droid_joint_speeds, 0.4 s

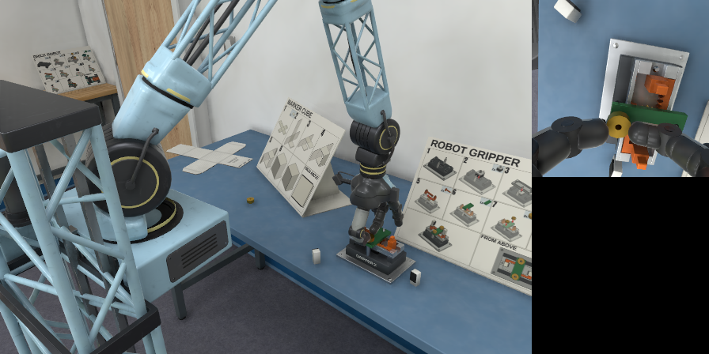R joints 30 37 6 124 -9 18 -17, 542 -224 94, 2 0 -100, 100 -1 2, 18, tips 0 -23 158, 30 105 172, 0 18 160, -30 100 174. Torso joints 580. Base. Camera -289 -628 717, 67 60 -44, 64 -77 -6

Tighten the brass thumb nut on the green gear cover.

[-0.43, 0.00, -0.48, 0.00, 0.74, 0.00, 1.26, 0.98, 0.000, 0.000, 0.000, 0.000, -0.015, 0.006, 0.000, -0.002, -0.003, 0.000, -0.006, 0.003, 0.000, 0.000, 0.000, 0.000]
